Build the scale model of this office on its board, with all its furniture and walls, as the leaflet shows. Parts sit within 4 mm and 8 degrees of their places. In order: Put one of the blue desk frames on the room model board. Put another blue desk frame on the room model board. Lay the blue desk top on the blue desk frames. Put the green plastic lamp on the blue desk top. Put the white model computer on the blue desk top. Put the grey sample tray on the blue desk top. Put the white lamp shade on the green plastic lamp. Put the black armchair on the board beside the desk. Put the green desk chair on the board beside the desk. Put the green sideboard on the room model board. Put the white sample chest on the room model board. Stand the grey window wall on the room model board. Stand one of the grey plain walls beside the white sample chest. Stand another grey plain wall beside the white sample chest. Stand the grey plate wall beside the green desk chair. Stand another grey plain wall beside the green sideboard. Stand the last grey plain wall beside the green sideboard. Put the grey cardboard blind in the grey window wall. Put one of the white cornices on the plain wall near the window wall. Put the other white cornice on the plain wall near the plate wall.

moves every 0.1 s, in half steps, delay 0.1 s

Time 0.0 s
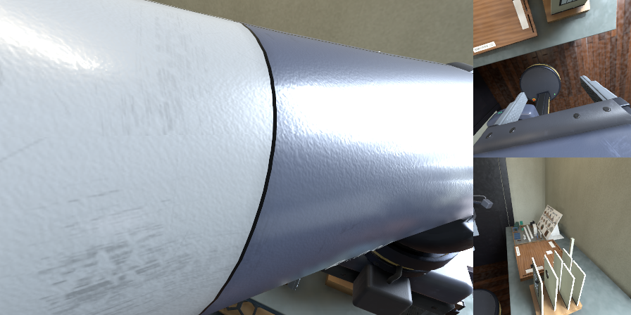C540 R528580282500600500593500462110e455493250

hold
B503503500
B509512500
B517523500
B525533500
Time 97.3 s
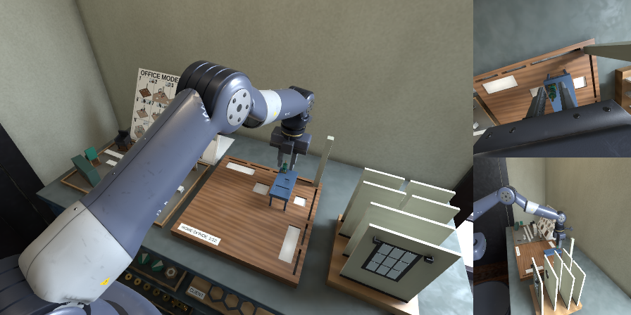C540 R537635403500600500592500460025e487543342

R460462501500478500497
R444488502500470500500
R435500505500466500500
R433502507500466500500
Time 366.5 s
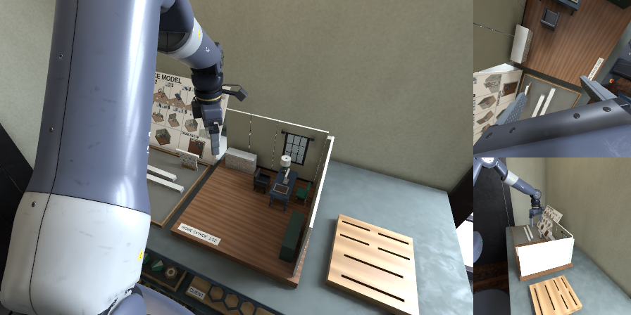C540 R478610401501600500530500404110e468504333

R470518532500466500500
R468518532500466500500
R466516532502468502500
R466512532502468502500
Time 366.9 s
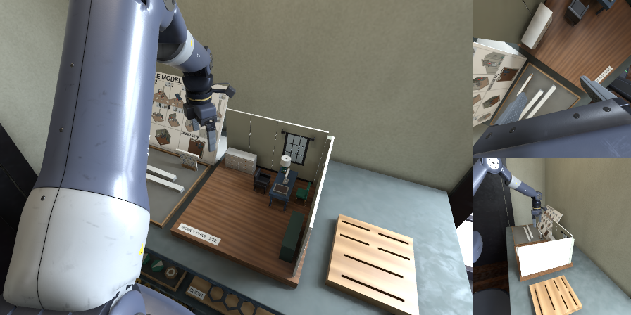C540 R470615410500600500556500417110e465510338

R467512534500468500500
R467512534500468500500
R467514534502468500500
R465518536502466500500
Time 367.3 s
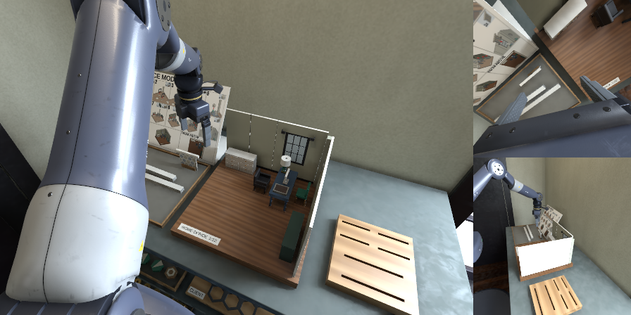C540 R463617417500600500572500431110e461517344

R463528535500468500500
R465544534500472500500
R472554530502476500500
R478548522502480500500
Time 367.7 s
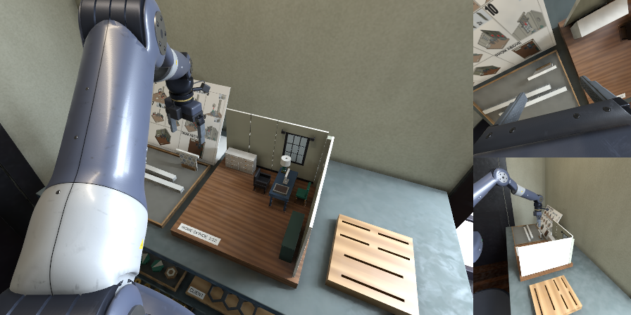C540 R456625425500600500586499450110e457529351

R485534515500486500500
R494516506
hold
R502496498502500502500
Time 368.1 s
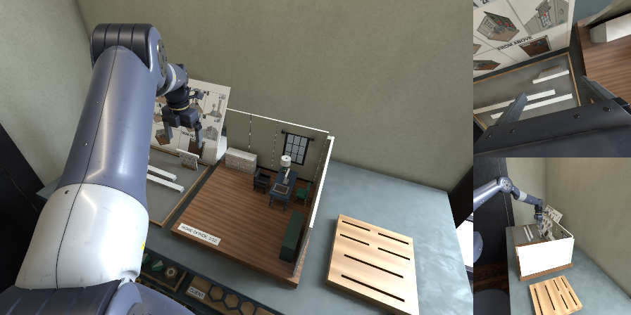C540 R453632428501600500590499457110e456534353

hold
hold
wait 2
R500498496
hold
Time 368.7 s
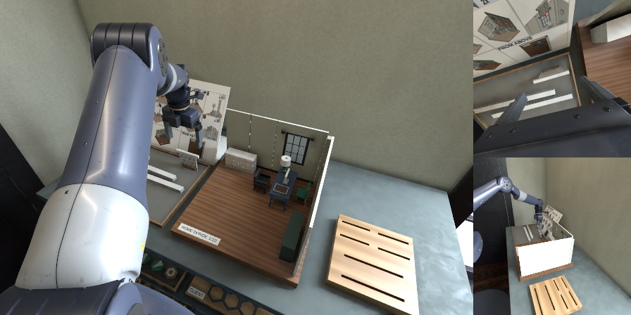C540 R453632428500600500590500457110e456534353

hold
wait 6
R502508498
R502522498
R500534498500498500500
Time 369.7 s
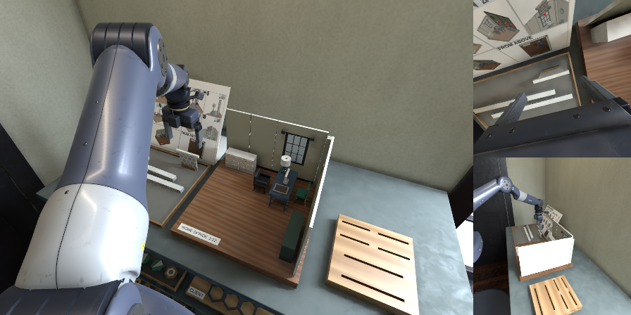C540 R453634428500600500590500457110e456536353

R500538498
R500534496
R500526498
R500512498
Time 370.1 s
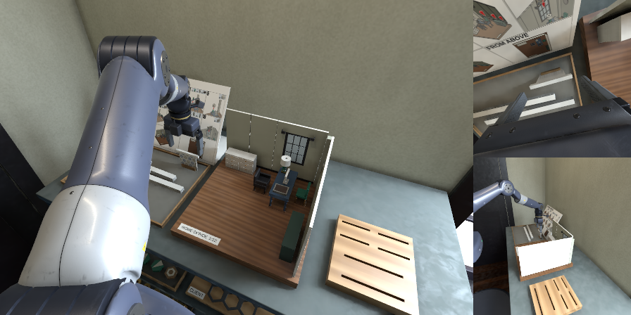C540 R453641428500600500591500458110e456540355

R500502498
hold
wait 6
R500508498
R500518500
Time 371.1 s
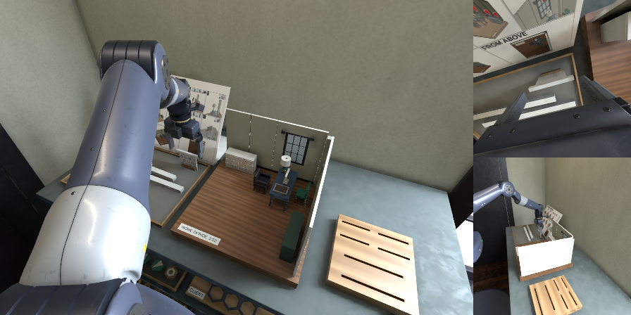C540 R453643428500600500591500458110e456541355

R500516500
R500504500
hold
hold
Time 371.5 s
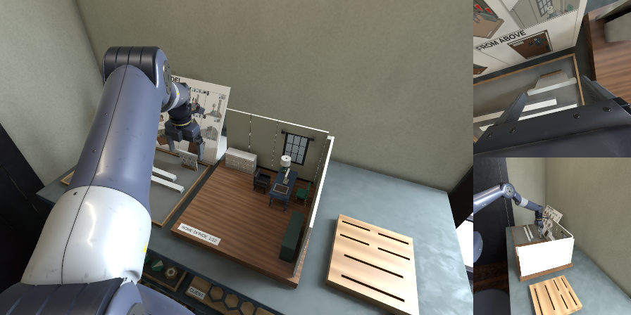C540 R453646428500600500591500458110e456543356

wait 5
R500498498500500500496
hold
hold
R502498496500500500496
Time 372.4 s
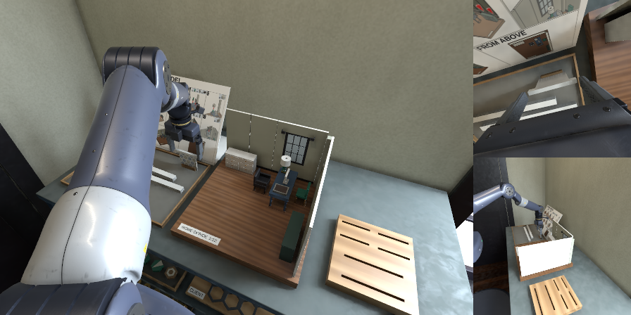C540 R452646428500600500591500458106e456543356

hold
R502496498502500500496
hold
R500498498500500500496
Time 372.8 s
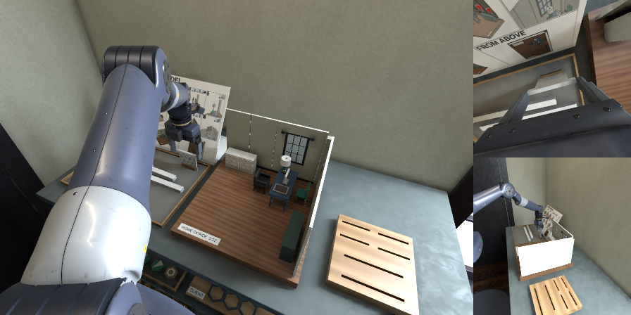C540 R453646428500600500591500458098e456543356

hold
R500498498500500500496
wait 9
R500492498
R500482498
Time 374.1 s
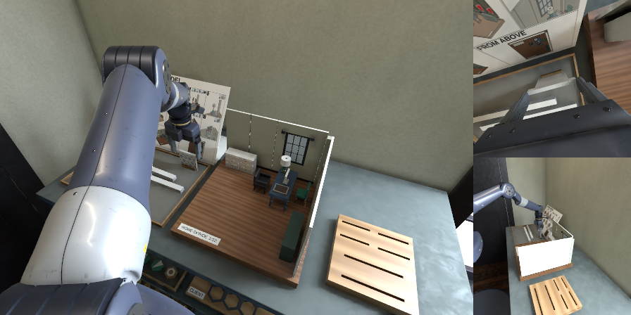C540 R453645428500600500591500458094e456543356

R500472498
R500468498
R500466496
R502466496
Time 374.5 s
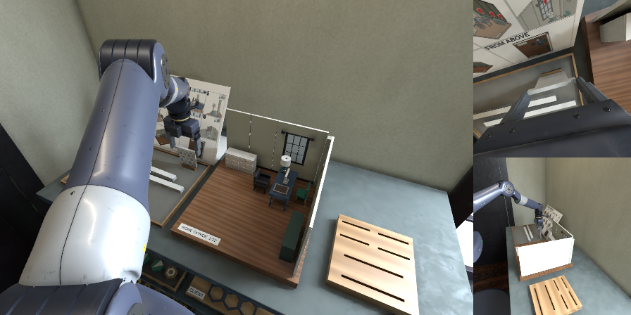C540 R452640428500600500591500458094e456539354

R502470498
R502476498
hold
R500496498
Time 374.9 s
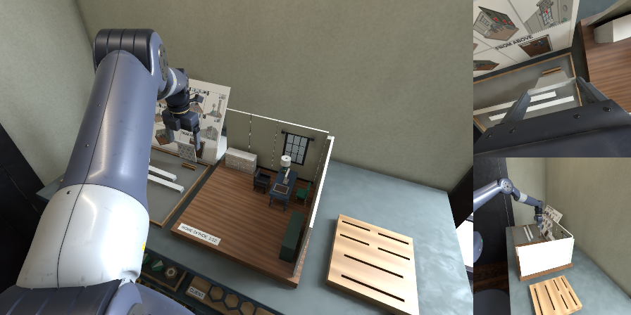C540 R453634428500600500591500458094e456536353

hold
hold
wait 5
R508488495
R515476493
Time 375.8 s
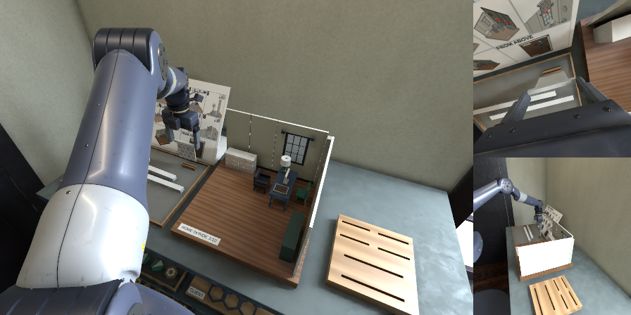C540 R453634428500600500591500458094e456535353

R523466494
R529458492
R535450487
R539442485
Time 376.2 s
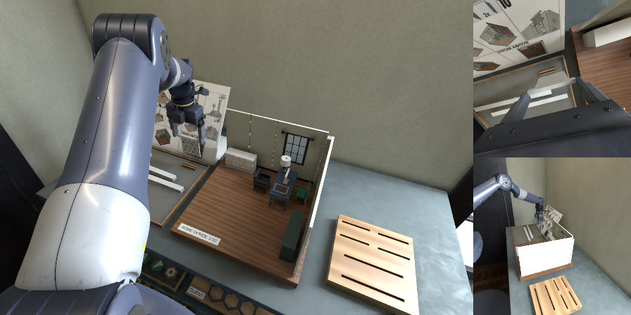C540 R459625426500600500591500458094e459528350

R548442481
R556448480
R564460477
R570470475
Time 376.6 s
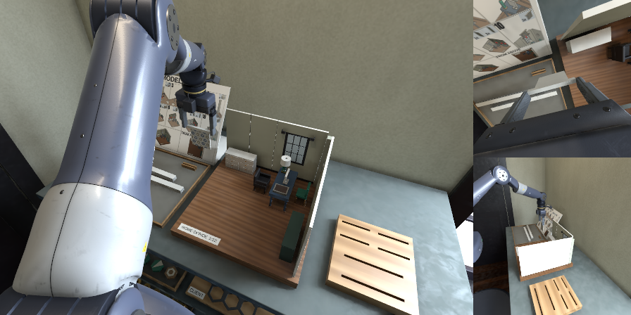C540 R471614422500600500591500458094e465520345

R574476475
R576476478
R576476476
R574476475500498500500
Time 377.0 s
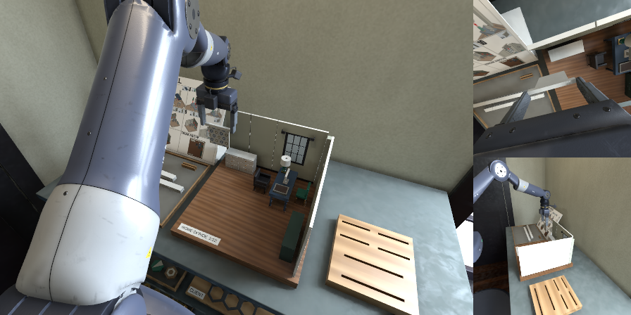C540 R487609417500600500591500458094e473515341

R574478475
R574480477
R572486477
R572490477
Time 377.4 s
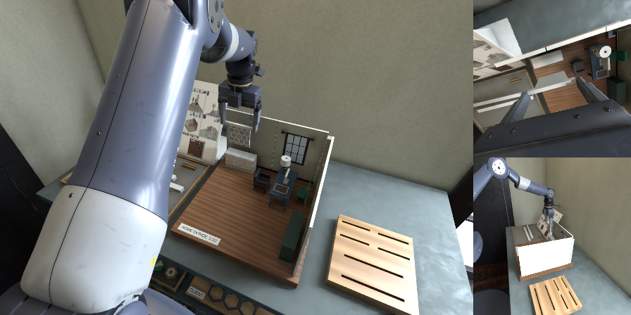C540 R503605412500600500591500459094e481513338

R572492475
R574494473
R574498471
R576502472
